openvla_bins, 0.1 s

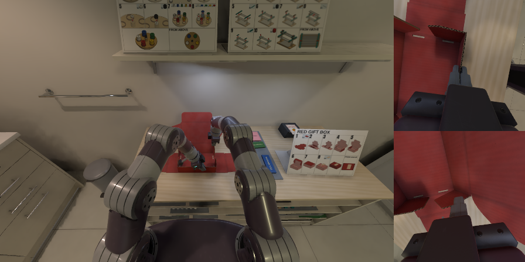R 117 90 915, 0 63 77, -1 -77 63, 0. L 39 231 817, 42 66 63, -1 70 -72, 6. Base. Camera 797, 0 -72 -69

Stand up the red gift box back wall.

128 135 123 124 128 128 92 128 128 128 128 128 128 0 128 128 128
